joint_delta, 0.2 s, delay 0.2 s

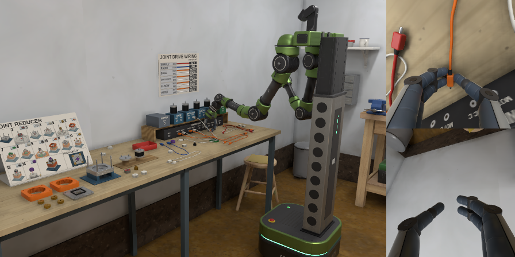R joints 23 3 138 -46 -80 -97, 492 -495 1092, 69 -41 -59, 34 91 -23, 23, tips 0 -20 145, 12 20 146, -12 20 146. L joints -9 24 80 -30 -77 -126, 664 180 837, 4 -3 -100, 72 70 0, 10, tips 0 14 146, 12 -14 146, -12 -13 147. Torso joints 599. Base. Camera -833 2149 1443, 63 -74 -24, -76 -65 0

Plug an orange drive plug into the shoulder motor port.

R499501499499499500501t500500500i500500500m500500500 L500500497501502501498t500501500i500506500m500500499 B500500500
